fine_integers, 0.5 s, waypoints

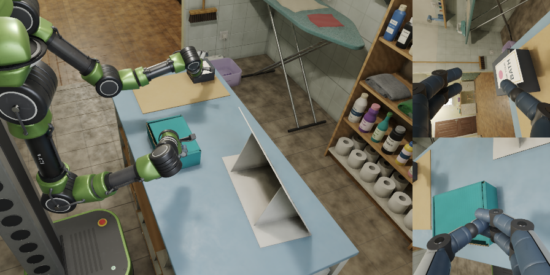R 485 -160 170, 47 44 -76, 0 -87 -50, 0, tips 0 2 141, 12 0 144, -12 0 144. L 779 334 181, 63 73 -26, -17 -20 -97, 51, tips 0 35 145, 12 -34 147, -12 -34 147. Base. Camera 190 -946 1025, 32 65 -69, 92 -40 6
48500,-15960,17010,-25496,1698,-6427,0,0,190,14143,1151,42,14414,-1152,6,14431,77936,33427,18125,-17444,6481,-4960,5131,0,3472,14541,1152,-3372,14672,-1152,-3365,14672,0,0,0

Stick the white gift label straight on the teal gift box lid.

48478,-15974,16177,-25497,1706,-6425,28,0,2097,12840,1152,-1658,13413,-1152,-1739,13426,77921,33412,17387,-17443,6480,-4961,5179,0,3443,14549,1152,-3391,14702,-1152,-3384,14702,13,7,2
